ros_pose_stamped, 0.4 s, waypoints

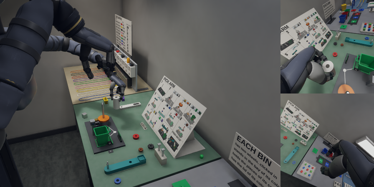R 421 -301 557, 0 0 -100, 98 19 0, 23, tips 14 21 124, 15 74 125, 6 43 74, -10 40 66, -21 39 59. L 496 206 188, -21 -34 -92, -85 52 0, 18, tips 15 -23 124, 15 -69 125, 6 -44 64, -10 -41 57, -21 -41 52. Base. Camera 426 -872 788, 17 87 -47, 98 -18 1
right_pose: {position: {x: 0.4205, y: -0.3005, z: 0.5566}, orientation: {x: -0.635, y: -0.772, z: -0.001, w: 0.001}}
right_gripper: {position: 0.0228}
right_thumb: {thumb_x: 0.0145, thumb_y: 0.0207, thumb_z: 0.1241}
right_index: {index_x: 0.0148, index_y: 0.0736, index_z: 0.1251}
right_middle: {middle_x: 0.0064, middle_y: 0.0433, middle_z: 0.0740}
right_ring: {ring_x: -0.0098, ring_y: 0.0399, ring_z: 0.0657}
right_little: {little_x: -0.0211, little_y: 0.0387, little_z: 0.0593}
left_pose: {position: {x: 0.4957, y: 0.2064, z: 0.1877}, orientation: {x: 0.480, y: -0.854, z: 0.098, w: 0.177}}
left_gripper: {position: 0.0185}
left_thumb: {thumb_x: 0.0152, thumb_y: -0.0229, thumb_z: 0.1242}
left_index: {index_x: 0.0153, index_y: -0.0689, index_z: 0.1252}
left_middle: {middle_x: 0.0065, middle_y: -0.0438, middle_z: 0.0642}
left_ring: {ring_x: -0.0095, ring_y: -0.0408, ring_z: 0.0571}
left_little: {little_x: -0.0212, little_y: -0.0405, little_z: 0.0520}
base: {forward: 0.0000, left: 0.0000, turn_left: 0.000}

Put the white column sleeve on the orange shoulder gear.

right_pose: {position: {x: 0.4205, y: -0.3005, z: 0.5568}, orientation: {x: -0.635, y: -0.772, z: -0.001, w: 0.001}}
right_gripper: {position: 0.0232}
right_thumb: {thumb_x: 0.0146, thumb_y: 0.0206, thumb_z: 0.1242}
right_index: {index_x: 0.0148, index_y: 0.0733, index_z: 0.1251}
right_middle: {middle_x: 0.0063, middle_y: 0.0437, middle_z: 0.0734}
right_ring: {ring_x: -0.0099, ring_y: 0.0400, ring_z: 0.0657}
right_little: {little_x: -0.0208, little_y: 0.0386, little_z: 0.0592}
left_pose: {position: {x: 0.4291, y: 0.2168, z: 0.2472}, orientation: {x: 0.467, y: -0.860, z: 0.096, w: 0.181}}
left_gripper: {position: 0.0039}
left_thumb: {thumb_x: 0.0161, thumb_y: -0.0396, thumb_z: 0.1198}
left_index: {index_x: 0.0176, index_y: -0.0524, index_z: 0.1212}
left_middle: {middle_x: 0.0065, middle_y: -0.0446, middle_z: 0.0630}
left_ring: {ring_x: -0.0100, ring_y: -0.0432, ring_z: 0.0558}
left_little: {little_x: -0.0214, little_y: -0.0420, little_z: 0.0506}
